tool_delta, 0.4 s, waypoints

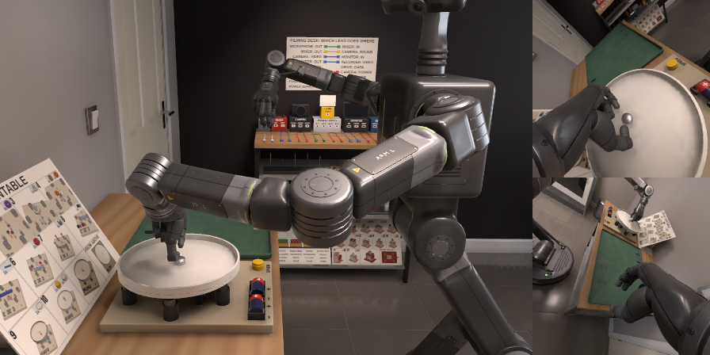R 12 260 1558, 0 100 0, -33 0 -94, 36, tips 15 21 124, 24 72 125, 6 72 125, -10 40 66, -21 39 60. L -180 423 864, 1 100 0, 0 0 -100, 22, tips 17 -21 107, 17 -73 107, 6 -43 74, -10 -40 66, -21 -39 60. Base. Camera 524, 0 28 96, 100 -1 0

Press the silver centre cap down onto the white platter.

R500500500t500500500i500500500m500500500r500501500l500500499 L500500515500500500501t500500500i500500500m500500500r500500500l500500500 B500500500
